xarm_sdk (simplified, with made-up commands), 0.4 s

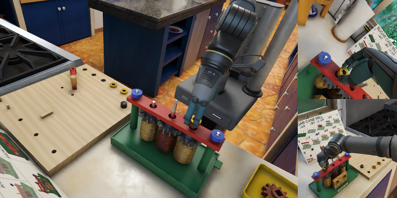R 507 151 173, 1 0 -100, 99 12 1, 21, tips 12 20 104, 18 53 106, 3 54 105. Base. Camera 846 267 471, -63 -48 -61, -67 74 11
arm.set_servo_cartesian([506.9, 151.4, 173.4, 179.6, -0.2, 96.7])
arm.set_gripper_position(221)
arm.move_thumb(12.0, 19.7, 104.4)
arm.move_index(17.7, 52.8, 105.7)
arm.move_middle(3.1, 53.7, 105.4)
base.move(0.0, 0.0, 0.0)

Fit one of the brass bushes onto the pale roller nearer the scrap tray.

arm.set_servo_cartesian([507.0, 151.5, 166.7, 179.6, -0.1, 96.7])
arm.set_gripper_position(64)
arm.move_thumb(12.0, 28.7, 102.5)
arm.move_index(17.7, 47.1, 104.4)
arm.move_middle(3.1, 48.9, 103.3)
base.move(-0.2, -0.1, 0.0)
